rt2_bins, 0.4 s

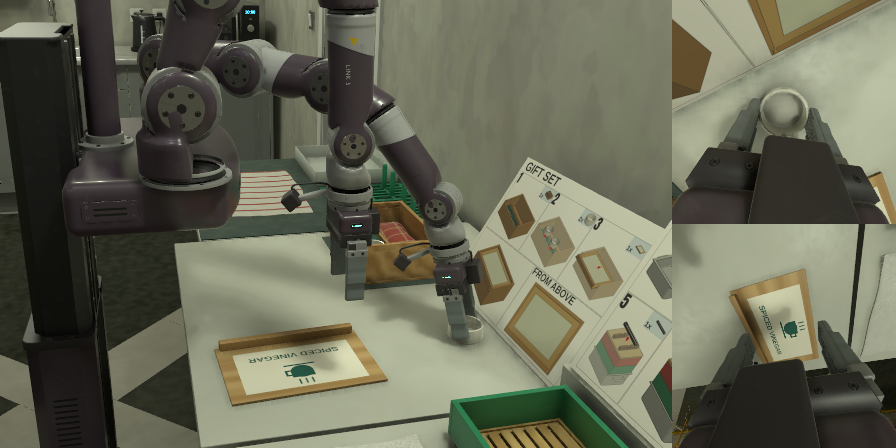R 300 -205 1010, 0 0 -100, 0 -100 0, 85. L 535 -148 878, 22 -15 -96, -57 -82 0, 61. Base. Camera 30 -1201 1486, 23 91 -35, 97 -24 2

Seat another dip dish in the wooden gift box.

0 128 128 128 128 128 128 25 125 142 152 128 128 137 116 128 128 128
